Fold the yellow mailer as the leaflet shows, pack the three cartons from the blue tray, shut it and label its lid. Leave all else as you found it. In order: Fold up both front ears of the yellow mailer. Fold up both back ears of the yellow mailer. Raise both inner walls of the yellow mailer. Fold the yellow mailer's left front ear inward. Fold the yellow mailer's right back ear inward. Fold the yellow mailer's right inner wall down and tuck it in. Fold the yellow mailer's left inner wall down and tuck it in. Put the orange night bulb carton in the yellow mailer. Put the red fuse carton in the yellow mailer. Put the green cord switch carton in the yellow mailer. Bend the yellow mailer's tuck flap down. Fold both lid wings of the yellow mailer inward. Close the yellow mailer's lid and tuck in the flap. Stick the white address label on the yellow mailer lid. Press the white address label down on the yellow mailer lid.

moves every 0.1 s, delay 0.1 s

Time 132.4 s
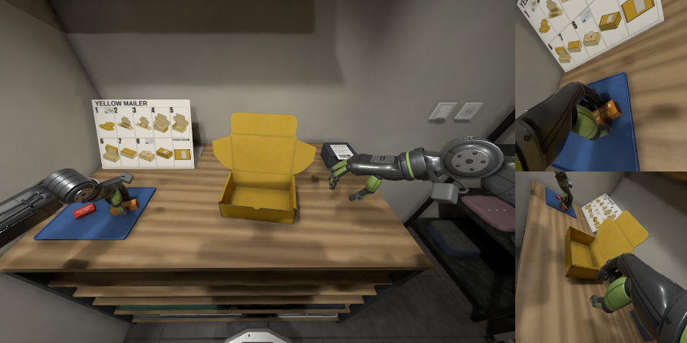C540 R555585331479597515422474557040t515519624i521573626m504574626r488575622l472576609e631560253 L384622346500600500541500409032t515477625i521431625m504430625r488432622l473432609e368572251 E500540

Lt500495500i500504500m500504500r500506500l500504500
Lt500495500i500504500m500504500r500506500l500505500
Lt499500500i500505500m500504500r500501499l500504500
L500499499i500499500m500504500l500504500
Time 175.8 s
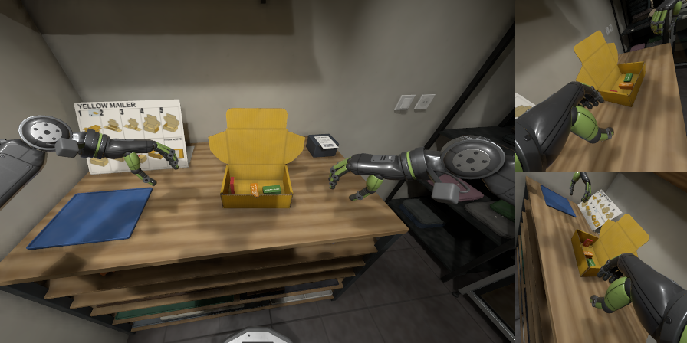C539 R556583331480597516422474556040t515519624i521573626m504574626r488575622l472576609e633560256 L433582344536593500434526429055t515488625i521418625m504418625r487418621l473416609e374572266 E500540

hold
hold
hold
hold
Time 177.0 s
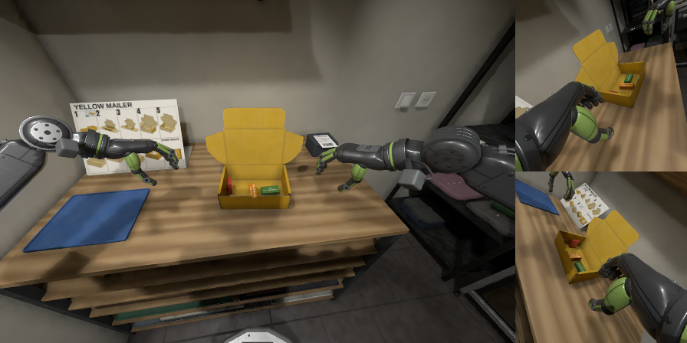C540 R544577341479595525437468570065t515507625i521587626m504587626r488588622l473589609e626560267 L432582343536593499434525429055t515488625i521418625m504418625r487418621l473416609e372572264 E500540

R459474536507522505500
R461475534508521506500l500501500
R467480527514516506500
R474484521519510506500l499502500
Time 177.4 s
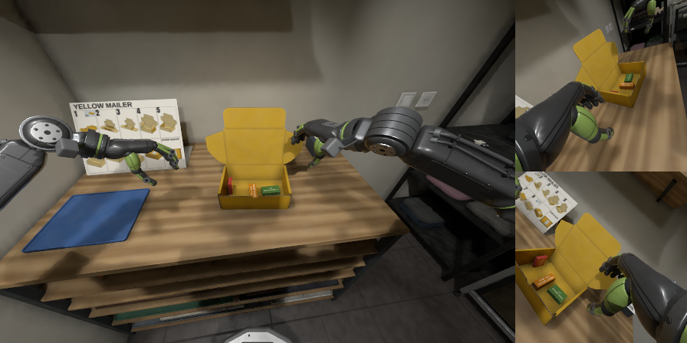C540 R529568355481590539460456581070t515504624i521589626m504589626r488590622l473590609e616559283 L432583343536593499434525429055t515488625i521418625m504418625r487418621l473416609e372572263 E500540

R478487519522507507500
R479488519522506507500e480519517
R478489520522506507500e478521517
R478489522522506507500
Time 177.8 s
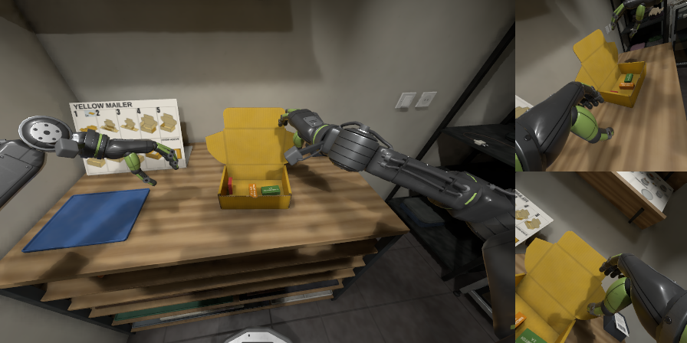C540 R517561367479568570476427564070t515504624i521589626m504589626r488591622l473590609e605568295 L432582343536593499434525429055t515488625i521418625m504418625r487418621l473416609e372572263 E500540

R478490524521506507500
R478492526521506507500
R480496529522507507500
R482501532521506506500e462531510
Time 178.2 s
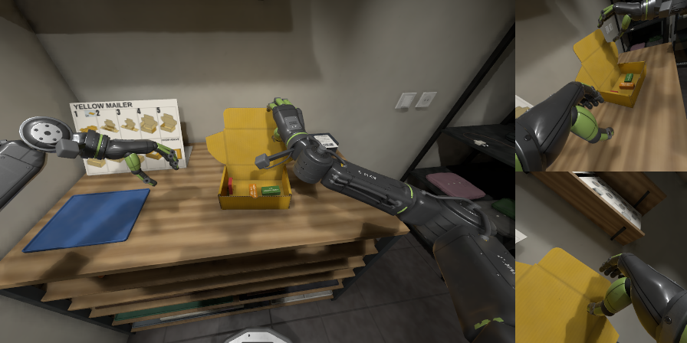C540 R509557377480544587488410542070t515504624i521589626m504589626r488591622l473590609e595578300 L432583343536593499434525429055t515488625i521418625m504418625r487418621l473416609e372572263 E500540

R485506531514504504500e468518509
R489509528506502502500
R496510515
R500512501502500501500
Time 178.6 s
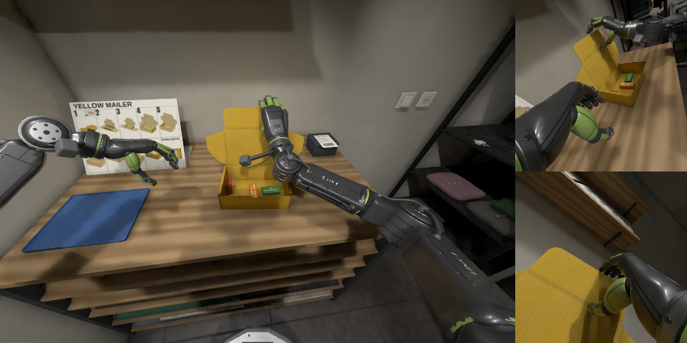C540 R503560390483528594495404528070t515504624i521589626m504589626r488591622l473590609e581586303 L433582343536593499434525429055t515488625i521418625m504418625r487418621l473416609e372572263 E500540

R502510494512500502500
R501509492521500504500e491523492
R500511491524500505500i500496500m500499499r500499500e489519494
R499512489521500504500i500495500l500502499e489515495
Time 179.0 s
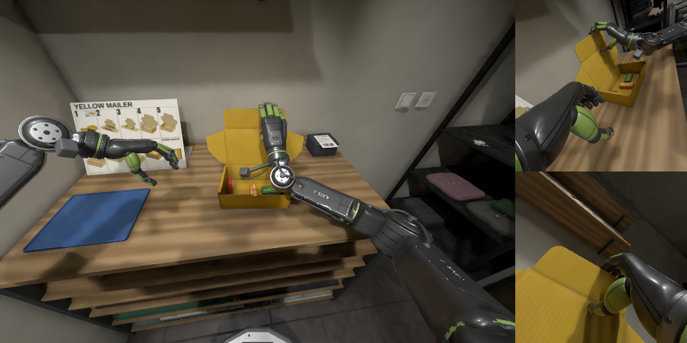C540 R503562389482506598499400506073t514504624i521593625m504591626r488592622l473591609e578593302 L433582343536593500434525429055t515488625i521418625m504418625r487418621l473416609e372572264 E500540

R500513481510500502500t502504500i500497500m500499499r500499500l499500500
R501515473497499500500t502508500i500495501m500497500r500499500l499499501
R502519467487500498500t501499500i500494501m500497500r500496500l499500500
R502522467483500497500i500492501m500495500r500494500l499498501
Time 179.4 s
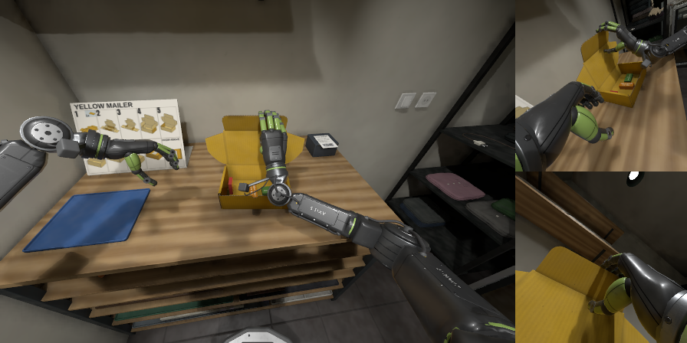C540 R502565379482497598500400497071t515510624i521596625m504594625r487595621l473593608e579599298 L433583343536593499434525429055t515488625i521418625m504418625r487418621l473416609e372572264 E500540

R502521474483500497500i500491501m500494500r500494500e514507489
R502520482485500498500i500491501r500495500l500498501
R501520489486500498500i500492500m500496500r500496500
R502521492487500497500i500493500
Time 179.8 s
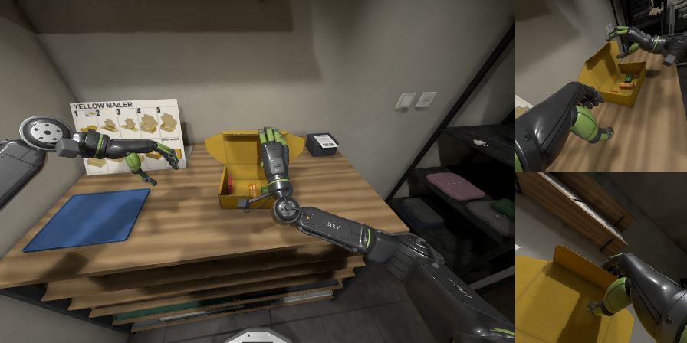C540 R503576368482523596496403522070t515505624i521590625m504590625r487589621l472591609e585603292 L432582343536593499434525429055t515488625i521418625m504418625r487418621l473416609e372572264 E500540

R502520495488500497500m500497500r500498501l500501500
R502519499488500498500
R502516502489500498500i500496500r500500501
R502511502489500498500i500497500
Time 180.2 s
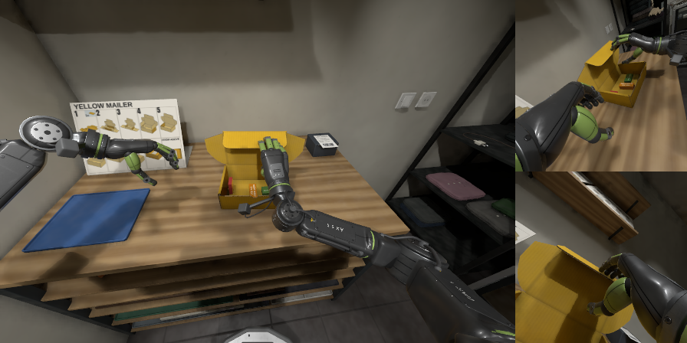C540 R503583367483537591493407536069t515504624i521587625m504590625r487588622l473591609e586603291 L432582343536593499434525429055t515488625i521418625m504418625r487418621l473416609e372572264 E500540

R502490499490500498500i500499500r500501500e501485510
R503467494490500498500r500502499e501475517
R507452492488500498500i500501500e501466521
R512449491487500498500m500501500e503462519
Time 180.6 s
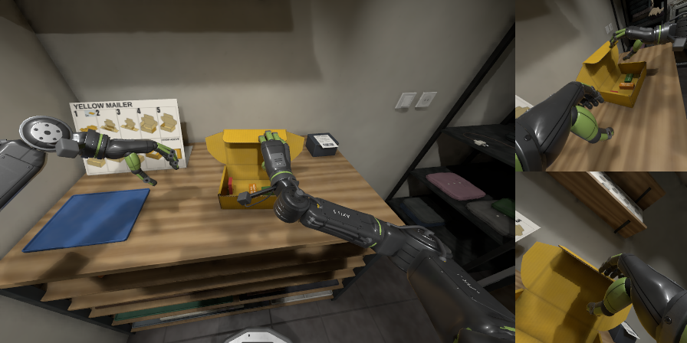C540 R504576366484551585491414550068t515504624i521587625m504588625r487589622l473591609e586597295 L432583343536593499434525429055t515488625i521418625m504418625r487418621l473416609e372572263 E500540

R520457487492500498500i499502500m500502500e511469509
R524471485e518481499
R517485490i500502500
R506494496m500501500
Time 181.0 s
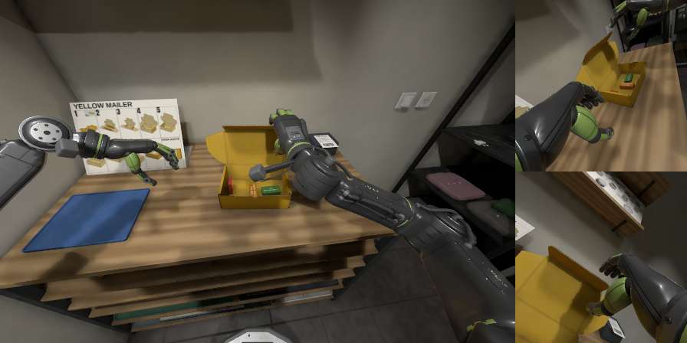C540 R512560361485559580489419558069t515504624i520588625m504589625r487590621l473591609e591585299 L433582343536593499434525429055t515488625i521418625m504418625r487418621l473416609e372572263 E500540

hold
hold
R520498497492498506500t500506500i500494500m500494500r500494500l500495500 Lt500496500i500504500m500505500r500504500l500504500
R540497494484497511500t500504500i500498500m500499500l500495500 Lt501489499i500505500m500503500
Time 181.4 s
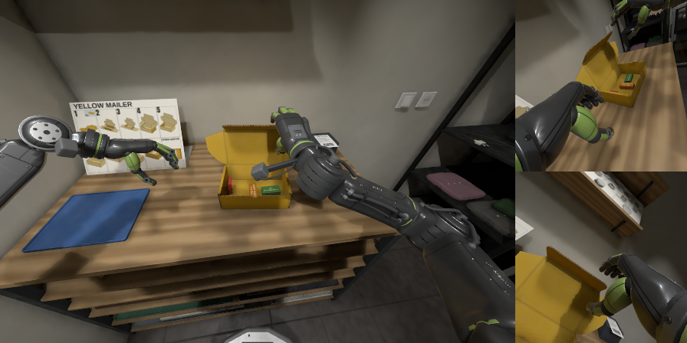C540 R513560360484560578489420559070t515504624i521589625m504589625r487590621l473590609e592584299 L432582343536593499434525429055t515488625i521418625m504418625r487418621l473416609e372572263 E500540

R549497493481496513500t500518499i500491500m500495500r500494500l500496500e542486472 Lt500497500i500503500m500503500
R548499496480496513500t500504500i500495500m500495500r500495500l499496499e542484469 L503497502499499500500t501487498i500507499m500504499
R544502508480496513500t500504500i500495500r500495500 L507493519495492496500t499503500i501500500m500501500
R537505522480496513500i500497500m500495500r500495500 L513489538491485491500i500499500
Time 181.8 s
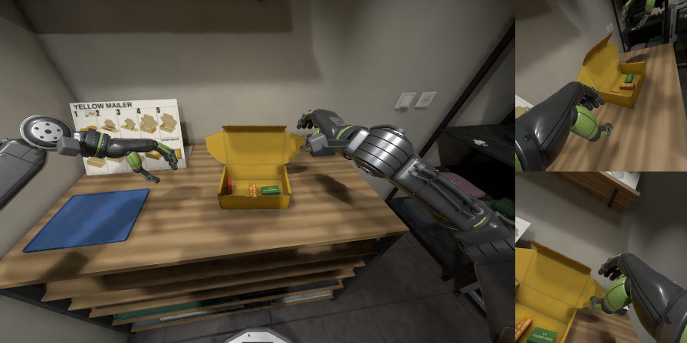C540 R532560359467575557499439580051t515516624i521581625m504583625r487582621l473581611e609579288 L433582345537593499436524427038t516477624i521425625m504423625r487421621l472419609e372572264 E500540

R526507536481496513500t500505500i500497500m500499500r500497500 L517486548490482490500
R514508544481496513500t501521496i500489499m500495499 L518485551489482490500
R505511545481496513500t500505500i500496500m500498500 L519485551489481490500
R499513542481497512500t500494500i500502500m500498500 L520487549490481490500
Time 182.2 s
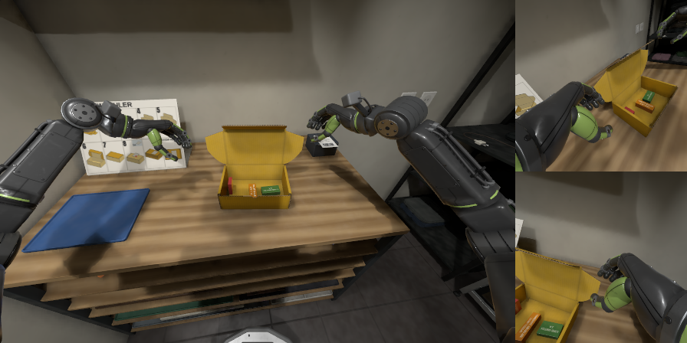C540 R541564374448580530502466594034t516527623i521573625m504578625r487578621l473580609e610576287 L441576366552586495461518410046t515484624i521423625m504422625r487421621l472419609e382573280 E500540

R493516535481497512500t499488502 L521489545490481490500
R487520528482496512500 L523494541490481490500e528490527
R483522517486497509500 L527506530491483491500e521497517
R480522507491499505500t500499500 L529516519492485492500
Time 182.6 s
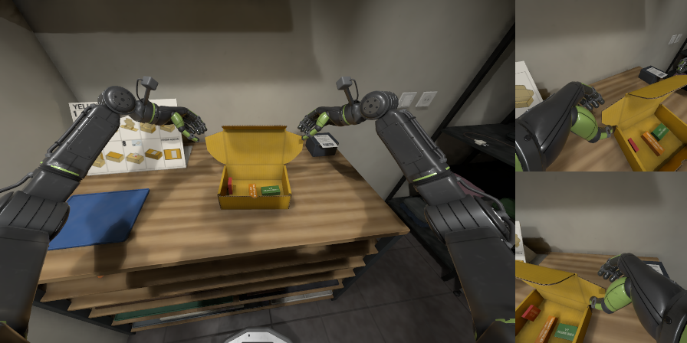C540 R537572388433574504500495600046t515516625i521577625m504578625r487578621l473580609e597575298 L451573385565576498489506401047t515484624i521423625m504422625r487421621l472419609e395569294 E500540

R481519500496500502500 L525519508495491495500
R485514499 L520517501
R491507498 L511510498
L503503498501499500500
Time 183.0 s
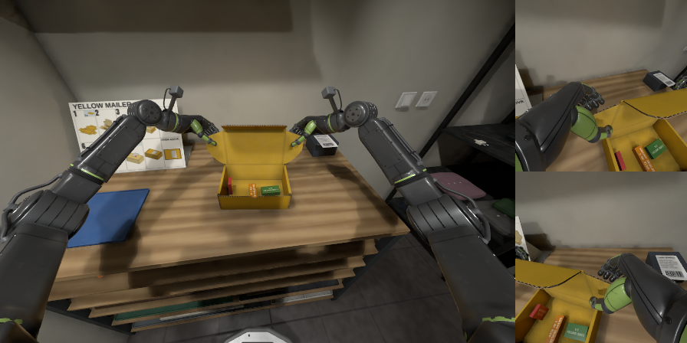C540 R529580389431572499499500600047t515516625i521577625m504578625r487578621l473580609e592578300 L462581389569572500500500400047t515484624i521423625m504422625r487421621l472419609e400573297 E500540

R500500499
L500499499
R500499499t500505500i500495500m500495500r500495500l500496500 Lt500495500i500505500m500505500r500505500l500506500
L501499499
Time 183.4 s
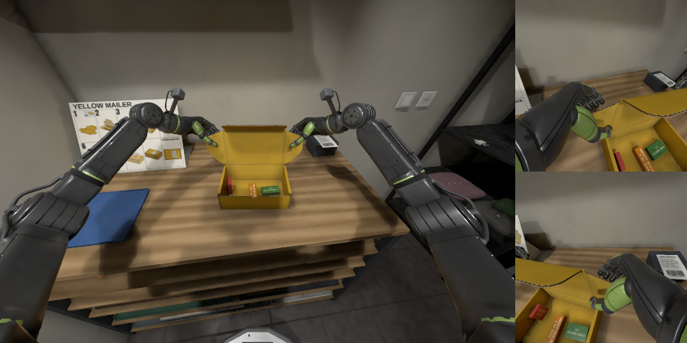C540 R529580389431572499499500600046t515516625i521577625m504578625r487578621l473580609e592578301 L462581389569572501501500400046t515484624i521423625m504422625r487422621l472420609e399573297 E500540

R501498500t500505500i500495500m500495500r500495500l500496500 L502499498i500505500m500505500r500505500l500506500
Rt500505500i500496500m500495500r500495500l500496500 L503499497t500496500i500504500m500505500r500505500l500506500
Rt500504500i500496500m500495500r500495500l500496500 Li500504500m500505500r500505500l500505500
Rt500504500i500496500m500495500r500495500l500496500 Lt500497500i500504500m500505500r500505500l500505500
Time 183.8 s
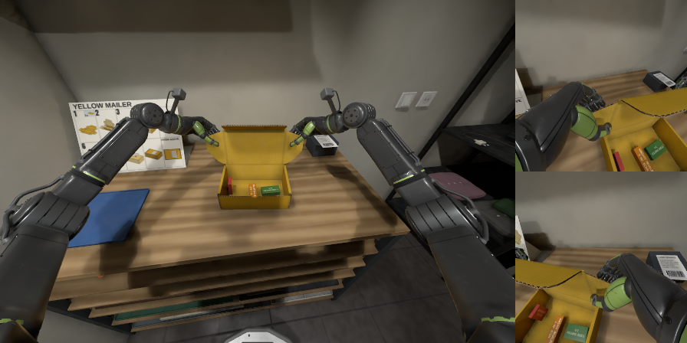C540 R529580389431572500499500600032t515523625i521570625m504570625r487570621l473574609e591578301 L462581388569572501501500400033t515478624i521430625m504430625r487430621l472429609e400573297 E500540

Rt500505500i500496500m500495500r500495500l500496500 Lt500496500i500505500m500505500r500505500l500505500
Rt500505500i500496500m500495500r500495500l500496500 Lt500496500i500504500m500505500r500505500l500505500
Rt500505500i500496500m500495500r500495500l500495500 Lt500496500i500505500m500505500r500505500l500505500
Rt500505500i500496500m500495500r500495500l500495500 Lt500496500i500505500m500505500r500505500l500505500
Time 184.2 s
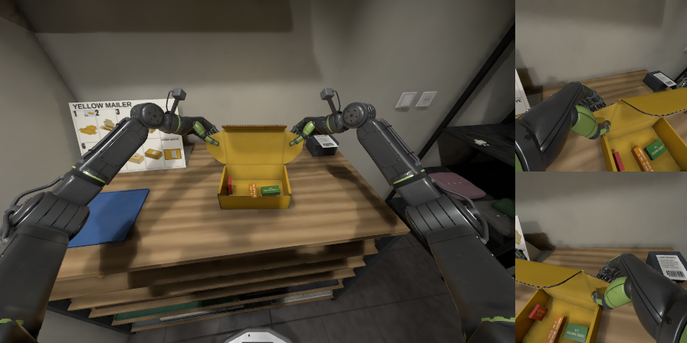C540 R529580389431572500499500600022t515528625i521566625m504564625r487565621l473569609e591578301 L462581388569572501501500400024t515474624i521435625m504436625r487435621l472435609e400573297 E500540

Rt500505500i500495500m500495500r500495500l500495500 Lt500496500i500505500m500505500r500505500l500505500
Rt500505500i500495500m500495500r500495500l500494500 Lt500496500i500505500m500505500r500505500l500505500
Rt500505500i500495500m500495500r500495500l500494500 Lt500496500i500505500m500505500r500505500l500505500
Rt500505500i500495500m500495500r500495500l500494500 L501498499t500495500i500505500m500505500r500505500l500505500
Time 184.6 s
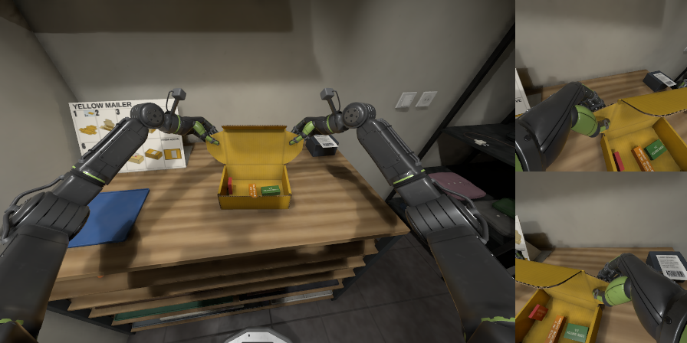C540 R529580389431572500499500600010t515534625i521560625m504558625r487558622l473562610e591578301 L462581388569572501501500400013t515469624i521441625m504442625r487441621l472441609e400573297 E500540

R500498498t500505500i500495500m500495500r500495500l500494500 Lt500495500i500505500m500505500r500505500l501505500
Rt500505500i500495500m500495500r500495500l500494500 L500498498t500495500i500505500m500505500r500505500
Rt500506500i500495500m500499500l500495500 Lt500495500i500505500r500504500
Rt500509497i500496499m500498499r500495500l500495500 Lt500495500l500501500
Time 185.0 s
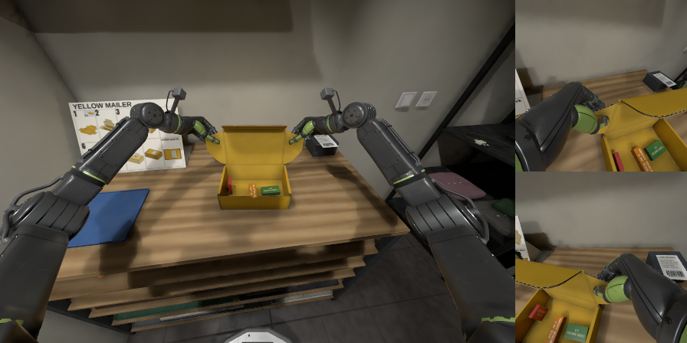C540 R529580389431572500499500600001t515538625i521554626m504553626r487553622l473555610e592578301 L462581388569572501501500400002t515464624i521447626m504448626r487448622l473446609e400573297 E500540

Rt503525488i499489494m500493496r501497498 Lt501492497i500505497m500503498r500505500l500505500
Rt505538478i498481490m501489494r501494497 Lt503477490i499513494m501507496
R500500499t506540475i498479488m501488493r501493497 L501500499t505464480i498521489m501511494r501506497l500503500
R500502499t505539476i498478488r501495498l500499500 L500502499t505461477i498523488m501511494r502507497
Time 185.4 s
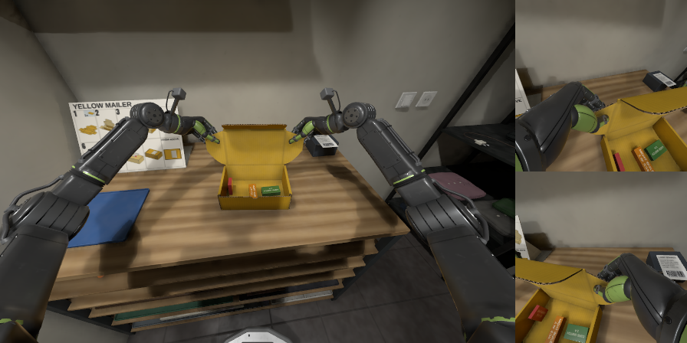C540 R529580389431572499499500600000t516541624i523554625m504552625r487551622l473551610e592578301 L462581388569572501501500400000t516461624i521448625m504449625r487451622l472451609e400573297 E500540

R500503497500507500500r501495498 L500503497500492500500i498524488m501512494
R499503493500521500500t504538477r501494497e501518493 L501503493499479501500r501505497e494512493
R499503491499531499500i498477488r501495498e495525494 L501503491499469501500i498525487r501505497e500519494
R498503490499533500500e492519497 L502503490499466500500e504517498
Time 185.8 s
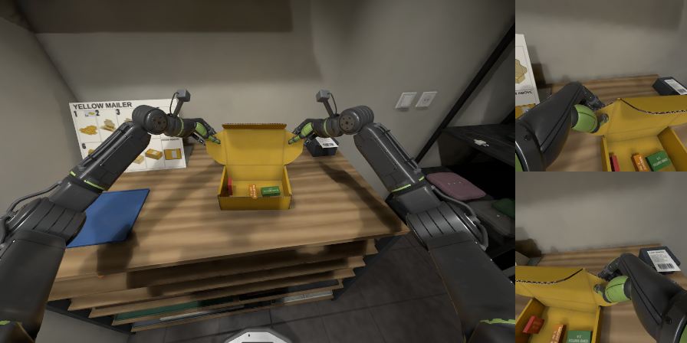C540 R529580388432572514519499598000t516542624i521554625m502552625r487550621l473550610e593582299 L463581388567572515521500402000t516460624i520448626m502450625r487451622l472451609e398575296 E500540

R498503490499533500500 L503503489499467500500
R496503488499530500500l500498499 L505503488500470500500i498523488l501502499
R495503487500526500500 L506503487500474499500
R494503486501520501500 L508503487501480499500
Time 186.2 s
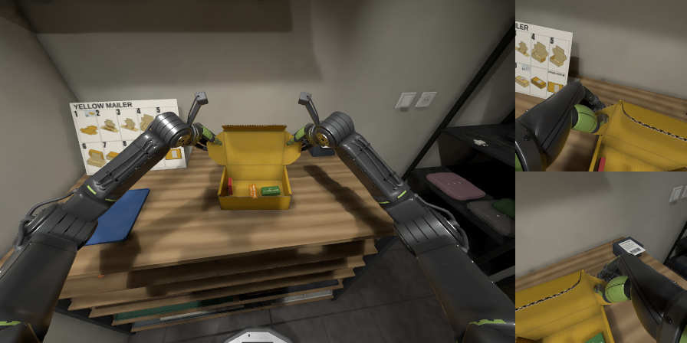C540 R528580384447572545564499577000t516541624i522553625m502552625r488551622l472550609e586588300 L464581383552572546566501425000t516461624i521449625m502450625r488451622l473452609e402581297 E500540

R492503487503514501500 L509504488503486499500
R490503489505507501500 L511504490505493500500
R487503491507502501500 L514504492506498500500t504462478l499500500
R488503494 L513504495505500499500
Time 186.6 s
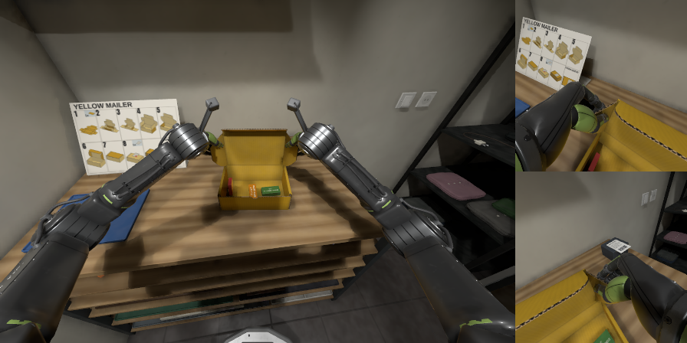C540 R526580381454568557574495567000t517542624i522555625m502552624r488549621l473548609e584590300 L466581380545568558575506435000t516460623i521448626m502450625r488453621l473453608e405583298 E500540

Rt503537477i497475487 Lt503463478i498526486m503511494r500502499l500500501
R491502498500498501500
hold
hold
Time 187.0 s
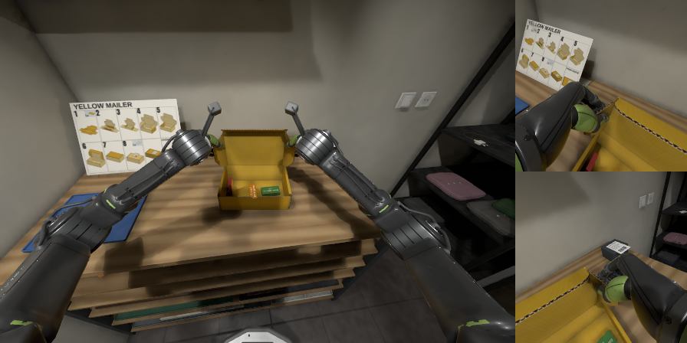C540 R525580380455566560575493566000t517543624i521556625m502552624r488548620l473548609e584592300 L466582380544566561576508436000t517460623i521447626m506450625r488454620l473452609e405584297 E500540

R490501497499497500500t501533482i498476489r500499499 L513501498498504500500t500467482i498524487m499510494l500500499
R487500495498496500500t500516493i499489496m501495498r500499500 L515500496498505500500t500484494i499511496m499505498r500501500
R488500492t500499500i500500499m500501500r500501500 L515500493t500501500i500501500m500501500r500499500l500499500e502498502
R489500489499496501500t500497500i500501500m500502500r500503500l500503500 L513500490t500503500i500499500m501498500r500497500l500497501
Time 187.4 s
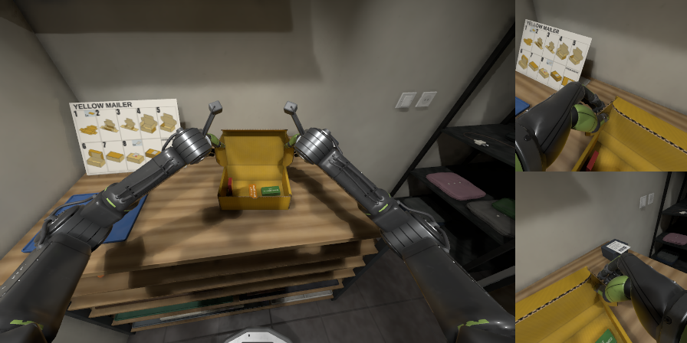C540 R525580380455567558575493566000t517543623i521559626m502553625r488548621l473548609e583591300 L467581379544567559576507435000t518460624i521444627m506448626r488455620l473453608e405584298 E500540

R492501489t499494500i501501499m500503499r500505500l499505500 L510501489499503499500t499505500i500499499m501497499r500494500l499495501
R495500490t498486500i500505498m500510499r500511500l499518501 L507501491t498512500i500493497m500489499r499483501l499485501
R496500494t498486500m500511499l499515501 L506500494t497513500i500494497m499488499l499486501
Rt498492501i500502498m501508501r500510501 Lt498507500i500496496m498490498r500488501l500491500
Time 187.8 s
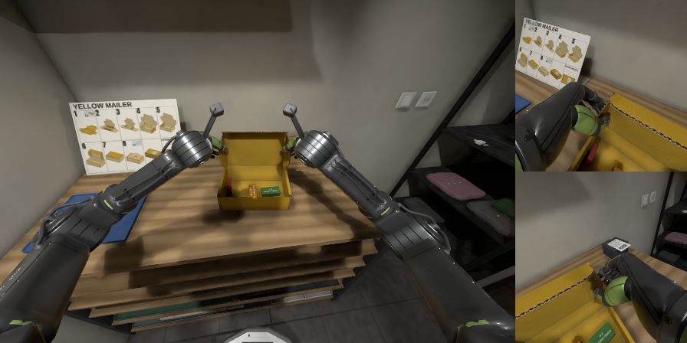C540 R523580376453567557573494568021t516531624i521570625m502564624r488557620l472563610e583592299 L469582375546568558574506433022t517471624i521432626m506436626r487440621l472439610e405584297 E500540

Ri500499499r499508501l501504499 Lt499500500i500501497m498494498l501494499
Ri500497499m501500501 L502499498t499498501i500504499m498500500
Rt500501500i500495499m502498500 Li500506500m499503501
Li500507500
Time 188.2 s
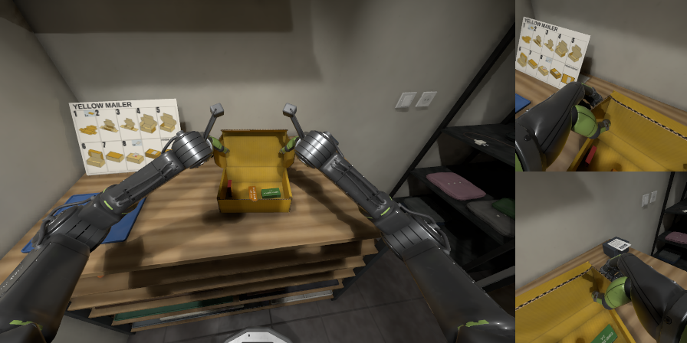C540 R523580376453567557573494568026t515528624i521572625m503567626r487565621l473567609e583592299 L469582375546568557574506433027t515472624i521429624m504432625r488435621l473434609e405584297 E500540

Ri500494500 Li500508500l500499500
Ri500494500m501498500 Li500508500m500502500
Ri500493500 Li500508499m500501500
Rm500498499 Li500508499
